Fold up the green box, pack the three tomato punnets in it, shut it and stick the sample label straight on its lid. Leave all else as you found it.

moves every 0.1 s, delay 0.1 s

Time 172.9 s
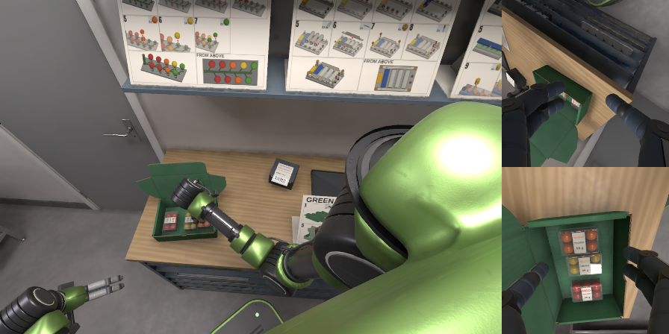C553 R450701350497600495509495401088t500447645i512552647m488552646e522656284 L392692282545579542415552493050t500534645i512467646m488467646e449658208 E464553

R530467505484486528500t500508500i500492500m500491500 L494474540518534521500
R542464524490493528500t500510500i500489500m500489500 L492473541518533523500
R548464536495499526500t500502500i500499500m500498500 L492473540517530523500
R548465544500503522500t500506500i500496500m500495500 L494481528512520517500
R545467544503505518500t500505500i500495500m500495500 L497489515507510509500
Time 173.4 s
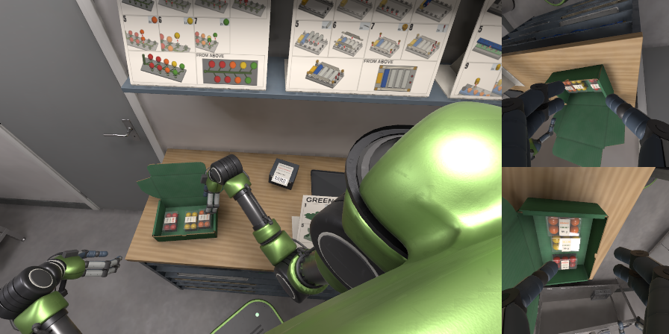C553 R460688352465590473530484406067t500458646i512543647m488542647e531657281 L389681300540583540414518547050t500534645i512467646m488467646e443658213 E464553

R531477532503505512500t500505500i500490500m500495500 L499496504
Rt500505500i500495500m500495500
R505495504t500504500i500495500m500495500
R501498500t500503499i500498499m500497499
Rt500507499i500494499m500495500
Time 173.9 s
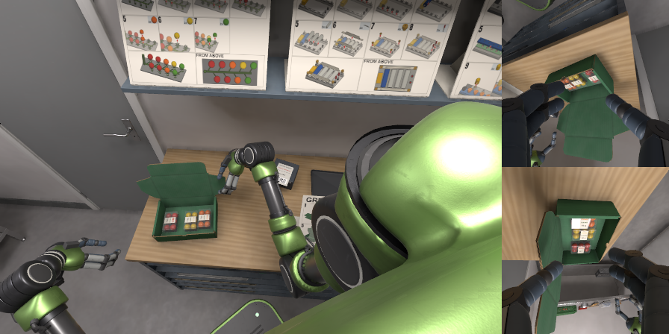C553 R472679365449583478527491404055t500464646i512536647m488536647e533657283 L388679303537583541417509556050t500534645i512467646m488467646e442658214 E464553

Rt500502500i500498500m500499500
Rt500499500
B500501499
B503506493
B507515481
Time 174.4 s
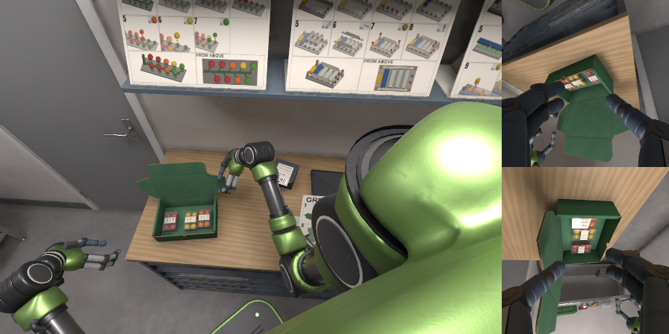C553 R472679365449583478527491404050t500466645i512533647m488533646e533657283 L388679303537583541417509556050t500534645i512467646m488467646e442658214 E464553

B512526467
B517536454
B522544444
B525551436
B527555431
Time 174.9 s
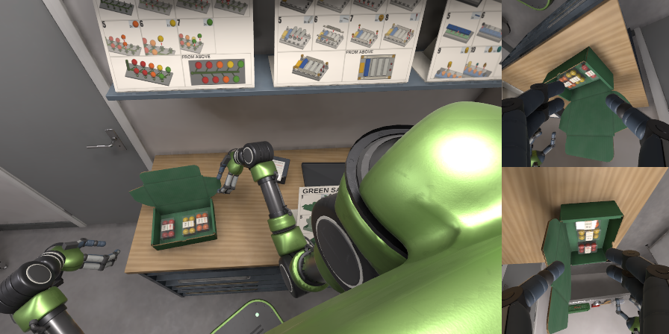C553 R471679365449583478527491404050t500465645i512533647m488533646e532657283 L387679303536583542417508556050t500534645i512467646m488467646e440658214 E464553

B528556428
B528555427
B527552430
B525548437
B521542445
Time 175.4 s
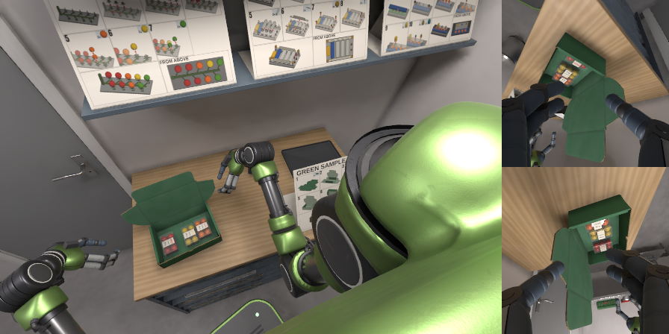C553 R472679365449583478527491404050t500465645i512533647m488533646e534657284 L388679304537583541417509556050t500534645i512467646m488467646e442658215 E464553

B516535455
B511525468
B506515482
hold
hold
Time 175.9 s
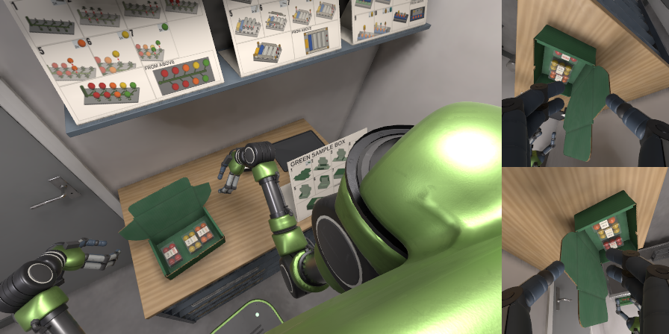C553 R473679365449583478527491404050t500465645i512533647m488533646e536657283 L389679304537583541417509556050t500534645i512467646m488467646e444658214 E464553

hold
hold
hold
hold
hold
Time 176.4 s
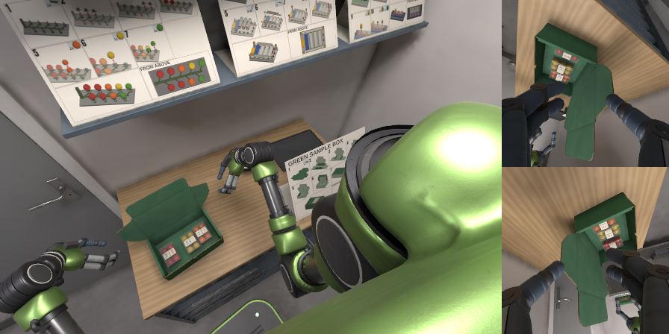C553 R471679365449583478527491404050t500465645i512533647m488533646e532657283 L387679303536583541417509556050t500534645i512467646m488467646e441658213 E464553

hold
hold
hold
hold
hold
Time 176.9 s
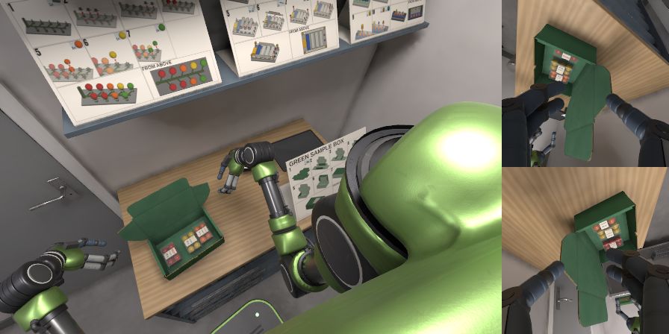C553 R472679365449583478527491404050t500465645i512533647m488533646e533657283 L388679303537583541417509556050t500534645i512467646m488467646e442658214 E464553

hold
E505500
E526502
E556504
E583506
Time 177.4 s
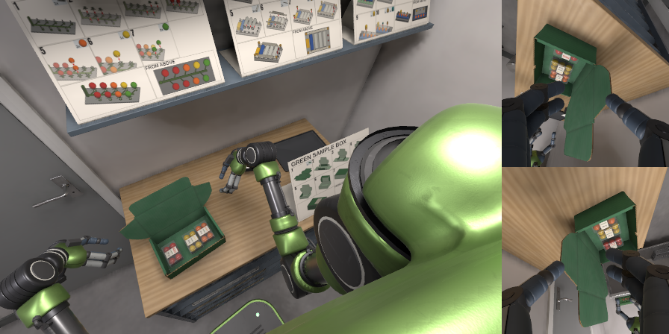C553 R476679366449583479524491403050t500465645i512533647m488533646e535657282 L390679307538583540419509558050t500534645i512467646m488467646e441658215 E466553

E594507
E583506
E554504
hold
hold
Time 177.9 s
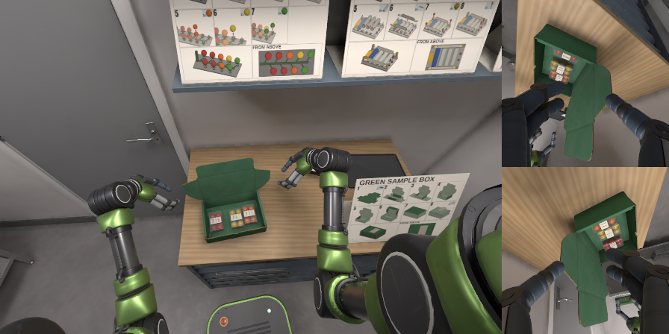C555 R533678364445583502482491402050t500465645i512533647m488533646e553657263 L431678345551583521450509586050t500534645i512467646m488467646e440657241 E490555

hold
hold
hold
hold
R492501514 L503501515
R484503528 L505503531
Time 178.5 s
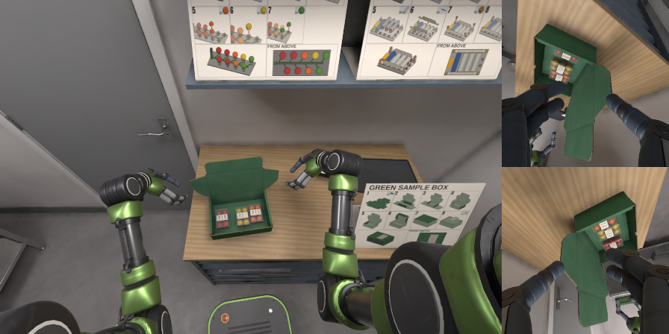C555 R538678363445583504479491403050t500465645i512533647m488533646e554657261 L435678348552583519453509588050t500534645i512467646m488467646e440657243 E492555

R478505540 L507505543
R476508541t500504500i500495500m500496500 L508508545500499500500t500496500i500504500m500504500
R476516528t500505500m500495500 L514516532t500495500
R477524510501500500500t500508500i500491500m500491500 L519524515t500491500i500508500m500508500
R479526496t500512500i500487500m500488500 L521526502t500488500i500511500m500511500
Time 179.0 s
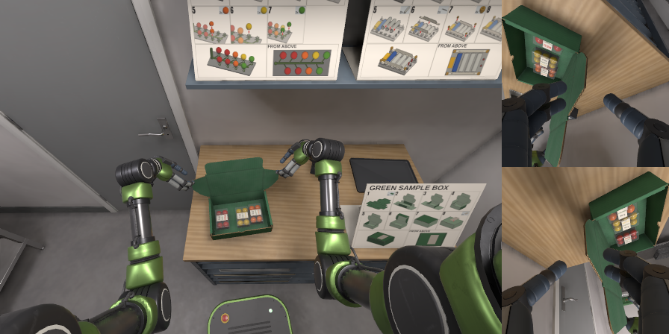C555 R529683376445583503479490403043t500469645i512529647m488530647e553655272 L439683363552583519453509588043t500530645i512470646m488470646e438655254 E492555

R482523491t500505500i500494500m500495500 L519523497t500495500i500504500m500504500
R488515493t500505500i500494500m500495500 L513515497t500495500i500504500m500504500
R494509497t500505500i500494500m500495500 L506508499t500495500i500504500m500504500
hold
Rt500505500i500494500m500495500 Lt500495500i500504500m500504500
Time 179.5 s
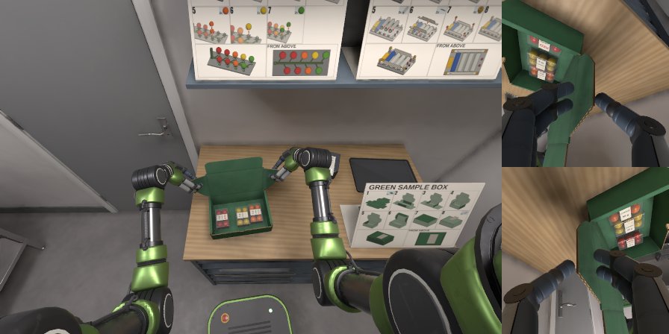C555 R523690376445583504479491403022t500480645i512517647m488519647e552655271 L445690364552583520453509588024t500519646i512479646m488479646e440656254 E492555

Rt500505500i500494500m500495500 Lt500495500i500504500m500504500
Rt500505500i500494500m500495500 Lt500495500i500504500m500504500
Rt500505500i500494500m500495500 Lt500495500i500504500m500504500
Rt500505500i500494500m500494500 Lt500495500i500504500m500504500
Rt500505500i500494499m500494499 Lt500495500i500504500m500504500
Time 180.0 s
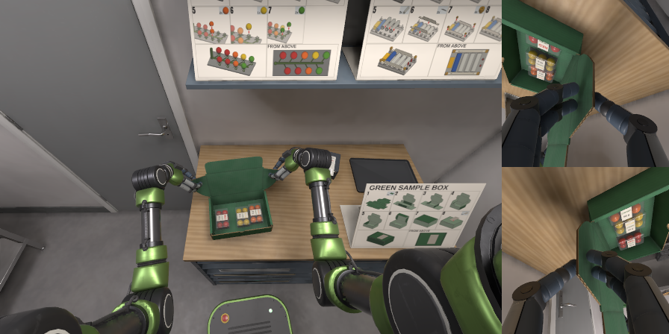C555 R523691375445583504479491403007t500487645i512509647m488513647e552655270 L445690364552583520452509588011t500512646i512485646m488484646e440656253 E492555

Rt500505500m500499499 Lt500495500i500505500m500504500
Rt500501499i500498499m500498499 Lt500495500i500505500m500505500
Rt500504498i500496498m500494498 Lt500500499i500505500m500499500
Rt500508496i500493497m500490497 Lt500501499i500505500
R500499497500502499500t500510495i500492496m500490496 L501500497500498501500i500505500m500500499
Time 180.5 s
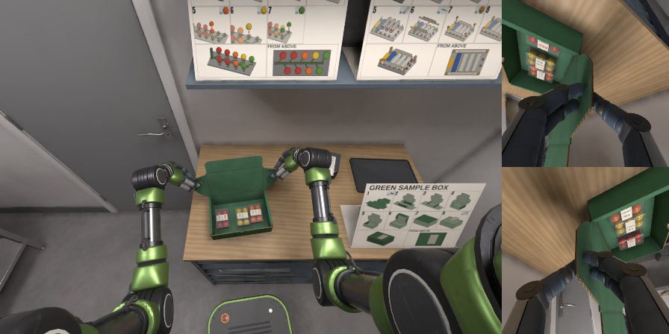C555 R523691375445583504479491403001t500490645i512505646m488511647e552655270 L445690364552583520453509588003t500509646i512491647m488486647e440656253 E492555

R499498490500513497500 L504499490499487503500t500497499i500501499m500503499
R498498482499526494500 L508498483497474506500t500492497i500502498m500506498
R494497475498535491500i500493497 L513497478496465508500t500488495i500504497m500508497
R490496474498539490500 L516496478495461509500i500505497m500508497
R485497476498539491500 L520496481496461508500i500504498m500507498
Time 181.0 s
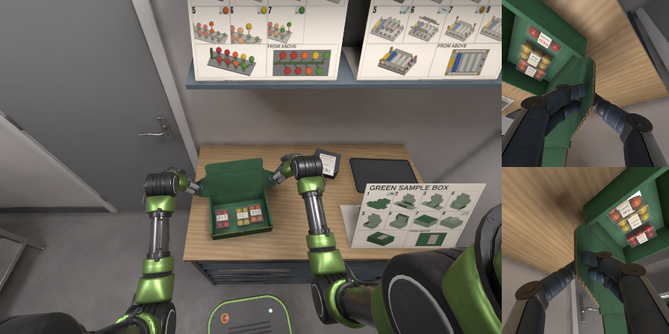C555 R522690370454587517452492413000t500490645i512503646m488509646e551657262 L447690359538587529429508570000t500508645i512494645m488488645e442657246 E492555

R482498479499537492500i500495498m500494498 L523497485497463507500m500505499
R480499481502533495500 L525499488501467505500t500489495i500505498
R479501481506530498500i500492497m500498500 L526501489505470504500i500507497m500502499
R479503481510527500500 L525503488510473502500
R481506480514524502500i500490496m500501501 L524505486514476502500t500490496m500503499
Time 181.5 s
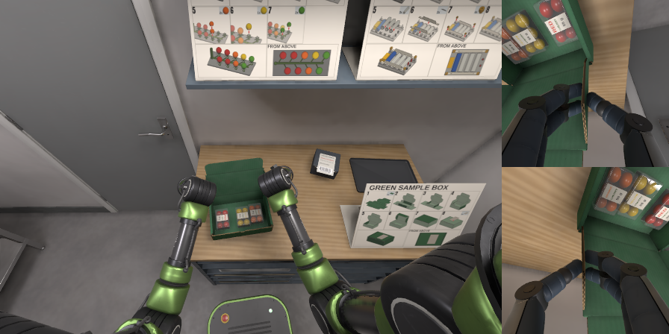C555 R516690362476589538415499448000t500489645i512506647m488505645e550657256 L456690353513589543403501526000t500508645i512491646m488493644e445657243 E492555

R487510477520516504500i500490495m500497498 L519510482521484501500
R493515474527507506500 L514515477527492502500
R499521471534500506500 L510521473534500504500
R501526470537496506500 L508526471537504505500
R501530471536495505500 L507531472536505506500
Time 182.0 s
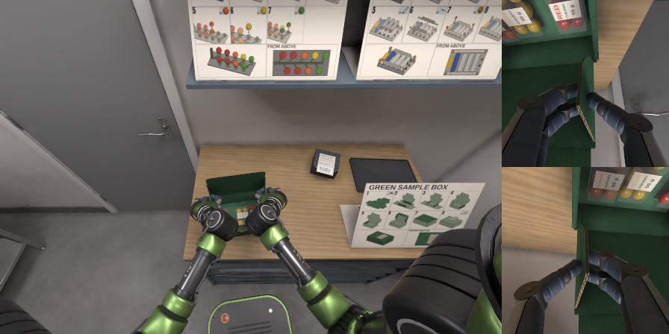C555 R513694354480568571406508466000t500489645i512507647m488503643e559657243 L461694346499568573400492506000t500509645i512489647m488495644e440657231 E492555

R501533474533495504500 L506533475533505506500
R501535479530495501500 L504535479528505508500
R501534483526495498500 L503535483524505509500
R500524488518496498500 L503525489516504507500
L503514495i500512495
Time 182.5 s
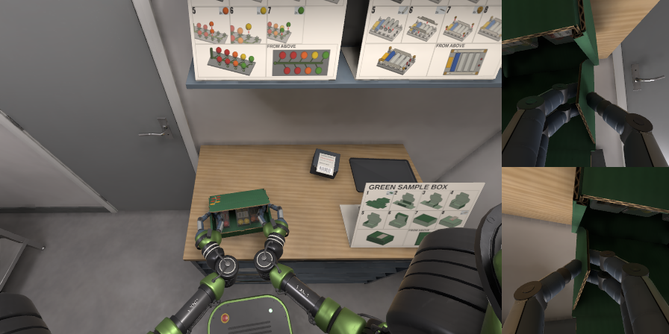C555 R514707345475530592408521468000t500488645i512508648m488503643e569654236 L462707337498530595402479505000t500509645i512489647m488495644e431656222 E492555

R498504497503498499500
hold
hold
Rt500511496i500486494
Lt500495498i500506498
Lt500501500i500501500
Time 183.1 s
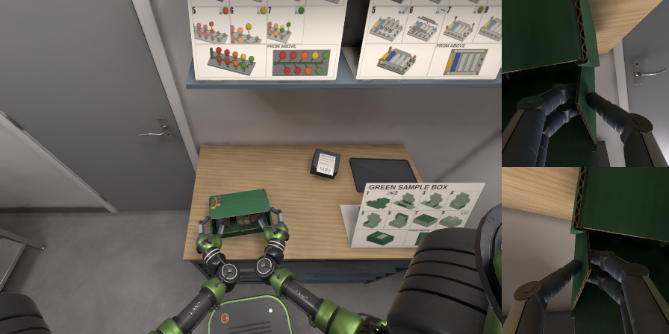C555 R514709343473525593408523467000t500488645i512509648m488502643e569655237 L462708336499525597403477505000t500509645i512489647m488495644e432656223 E492555

Lt500501500i500498500m500498500
Lt500502500i500497500m500497501
Lt500501499i500496499m500495500
Lt500506499i500493499m500491501
Lt500506499i500496500m500492502
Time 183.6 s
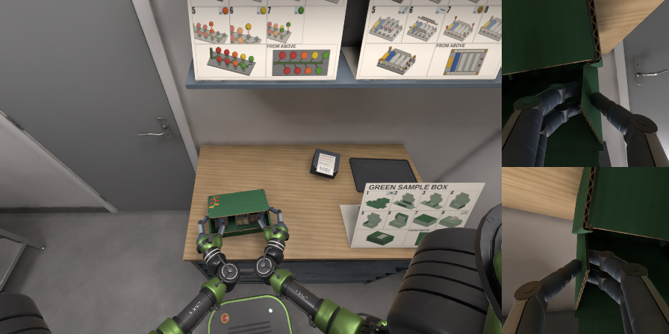C555 R514709343473525593408523467000t500489645i512507648m488503643e569655237 L462709336499526597403476506010t500515646i512485647m488492644e432656223 E492555

Lt500505499i500498500m500493502
Lt500503499
Lt500501499m500497501
L500497494t500502499i500497499m500495500
L500492484m500496500
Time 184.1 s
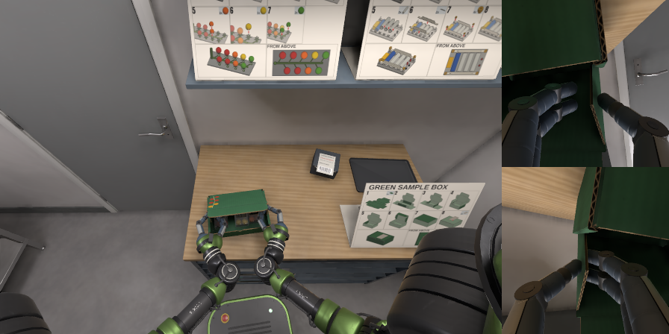C555 R514708343473525593409523467000t500489645i512507648m488503643e569655237 L463709336499526597403476506024t500523645i512482647m488483646e432656223 E492555

L497488474t500502500i500497500m500496500
L492486469
L480485471495501499500t500501500i500497501m500496501
L464485479486500498500t500500501i500497500m500497500
L449484487479495492500t500503500i500494500m500494500
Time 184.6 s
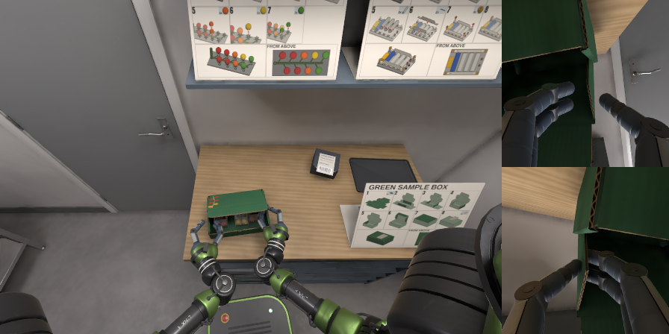C555 R514708343473525593409523467000t500489645i512507648m488503643e569655237 L459704326500530595403477507031t500526645i512478647m488478647e424653217 E492555

L439483490476486484500
L442483494476480475500t500506500i500493500m500493500
L455482500479480469500
L473483509482487466500t500507500i500493500m500493500
L489486518486495465500
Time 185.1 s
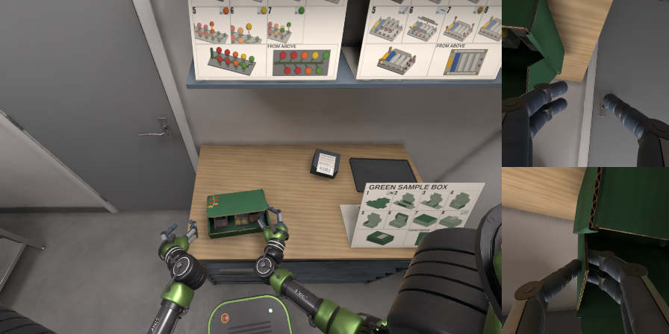C555 R514708344473525593409523467000t500489645i512507648m488503643e569655237 L436698323496561580401508489045t500532645i512470647m488470647e430649199 E492555

Rt500509497i500487494m500498500 L501492526490504466500t500507500i500493500m500493500
L511497532494511468500
L522495541493518473500t500507500i500493500m500493500
L535488552488526481500t500506500i500493500m500493500
L548485559483533488500t500507500i500493500m500493500
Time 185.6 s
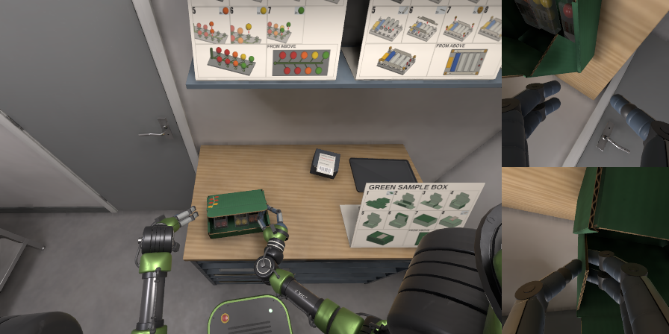C555 R514708343473525593409523467000t500489645i512507648m488503644e569655237 L440696336534565567413550495063t500541645i512461647m488461647e445654210 E492555

L559487561480538492500t500508500i500492500m500492500
L568494557479539493500i500493500m500493500
L573502551478539494500t500509500i500491500m500491500
L573509543479538494500t500506500
L569515535481535495500t500510500i500490500m500490500
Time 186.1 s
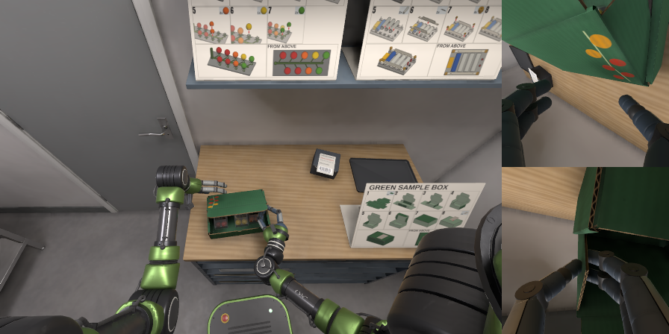C555 R514708343473526593409523467000t500489645i512507648m488503644e569655237 L467694359567572519426563523086t500552646i512449647m488449647e443656254 E492555

L564520528483531496500
L558529520487523497500
L552539515491516498500
Rt500505498i500492496 L542539506495511500500
Rt500501500i500499500m500499500 L528527494500509504500
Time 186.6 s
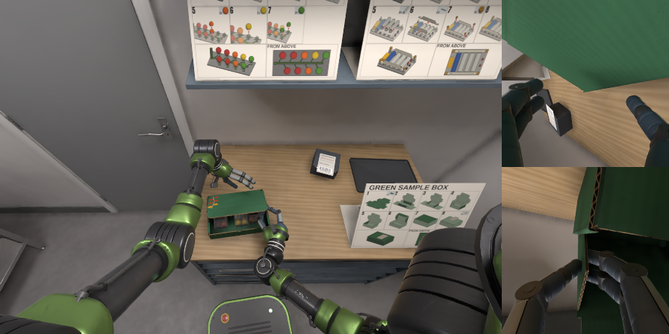C555 R514708343473526593409523467000t500489645i512507648m488503644e569655236 L492705369571567477441573535102t500560646i512441647m488441647e450640289 E492555

R501499495t500499500i500501500m500501500 L514514487502507505500
R504494485t500497500i500502500m500503500 L506506487502505504500
R509490476t500499500i500500499m500501500
R515486472t500499500i500501500m500502500
R523482473498500503500t500494500i500510500m500508501 L500500498501500501500
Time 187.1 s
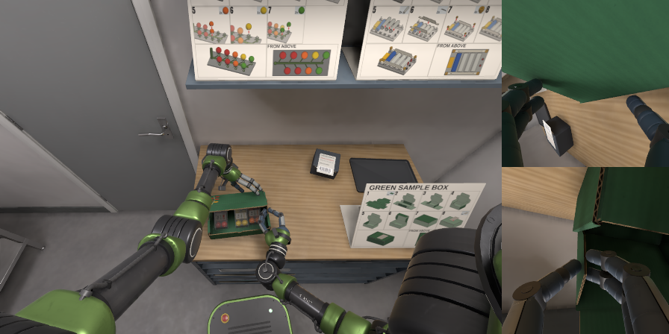C555 R515707339473526593409524467004t500486646i512509648m488505644e573654235 L497710366566570472442571540102t500560646i512441647m488441647e454638292 E492555

R534476475492500509500t500488500i500516499m500518501
R535469478484501518500t500495500i500507499m500511501
R525465483475502528500t500492500i500508499m500512501
R510464487469502535500t500496500
R497464490468501537500t500496500i500505500m500506501
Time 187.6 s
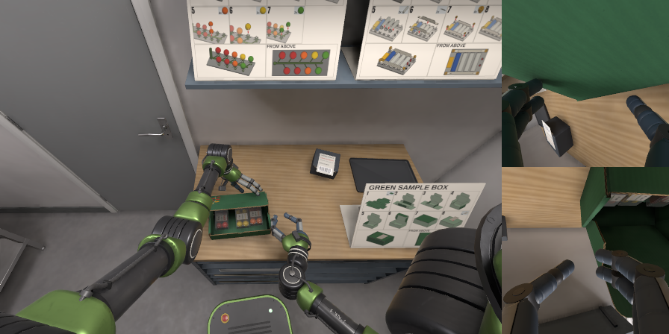C555 R527696329467539586406495467028t500476646i512522647m488521646e585645219 L497710366565571472441570540102t500560646i512441647m488441647e454638291 E492555

R489465493470501537500m500503501
R484468495470501537500t500498500i500503500m500503500
R479471496468501538500t500499500i500501500m500501500 Li500501499
R474473497466500540500t500498500i500502500m500502500
R470476497464499542500t500499500i500501500m500501500
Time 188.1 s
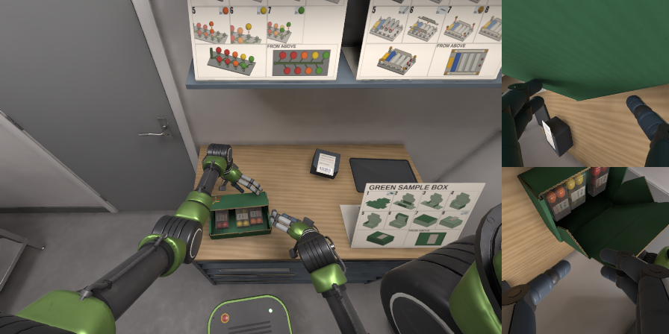C555 R523684326445551566425435488036t500473646i512526647m488526647e569643205 L497710366565571472441570540102t500560646i512441646m488441647e454638292 E492555

R467479497463499544500t500498500i500503500m500502500 Li500501500
R465483498462499544500t500500499i500501500m500501500
R460488499464499541500t500497500i500503500m500503500
R454492499467499536500
R460496499475499526500 Li500501501
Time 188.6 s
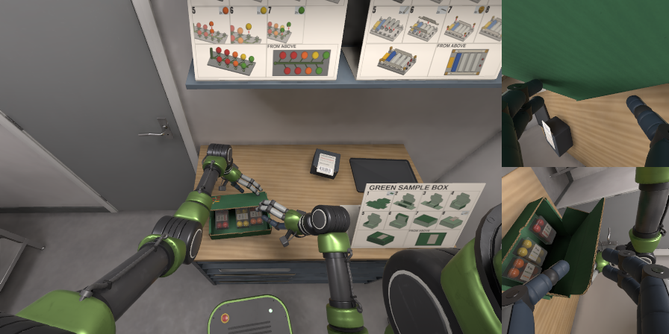C555 R510676325419538545472408527040t500471645i512528647m488528647e553652219 L497710366565571473441570540102t500560646i512441646m488441647e454638291 E492555

R474499498t500499500
hold
hold
hold
L500499499500500500500
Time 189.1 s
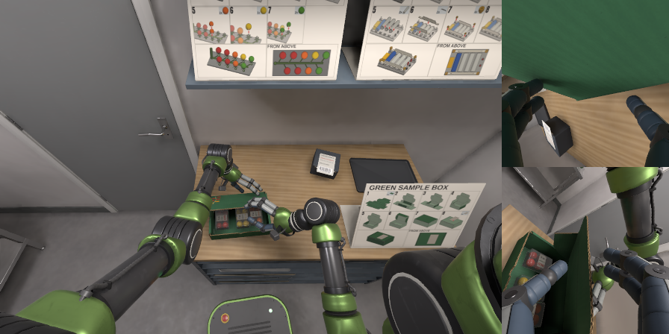C555 R499675325411527537493412546044t500469646i512530647m488530647e554654227 L497710366565571472441570540102t500560646i512441647m488441647e454638291 E492555

Li500500501
hold
Li500499500
hold
Li500500499
R499500497
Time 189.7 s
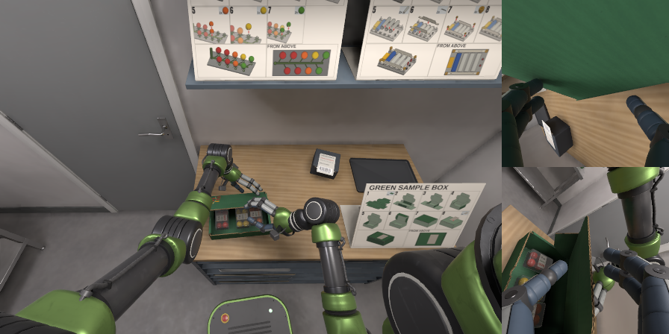C555 R499675325411527537492412546044t500469646i512530647m488530647e554654227 L497710366565571472441570540102t500560646i512441647m488441647e454638291 E492555

hold
hold
R500499499
hold
hold
R496493504500500502500t500504500i500496500m500496500
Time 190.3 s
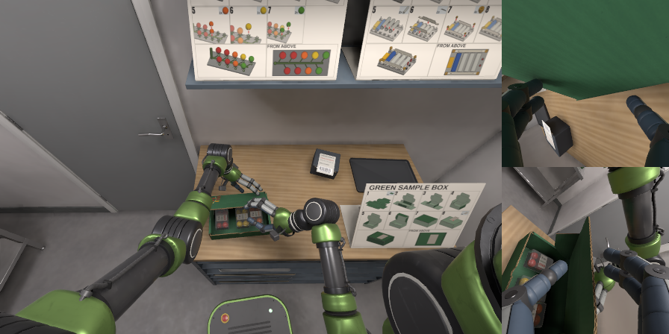C555 R499675325411527537492412546044t500469646i512530647m488530647e554654227 L497710366565571472441570540102t500560646i512441646m488441647e454638291 E492555

R492490509500500503500t500505499i500496499m500496499
R492497514500500503500t500503500i500497500m500497500
R495510516t500508500i500491500m500491500
R497517517t500511500i500488500m500489500
R498518514t500505500i500495500m500495500
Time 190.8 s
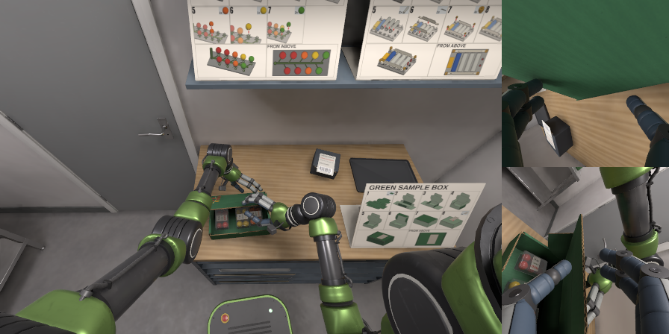C555 R497675330410525537495412547030t500476646i512523647m488523647e554655231 L497710366565571472441570540102t500560646i512441646m488441647e454638291 E492555

R499512509500500500500t500505500i500495500m500495500
Rt500505500i500495500m500495500
hold
Rt500505500i500495500m500495500
Rt500505500i500495500m500495500
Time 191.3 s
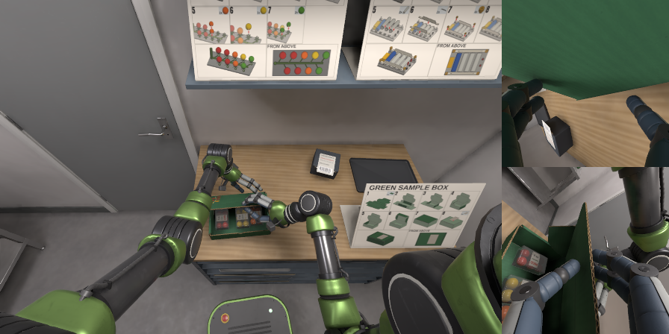C555 R497679333410524537495412547012t500485645i512515647m488514647e553656235 L497710366565571472441570540102t500560646i512441646m488441647e454638291 E492555

Rt500505500i500499500m500495500 Li500500501
Rt500505500m500495500
Rt500505500m500495500
Rt500499500m500495500
Rt500506497i500493497m500496498
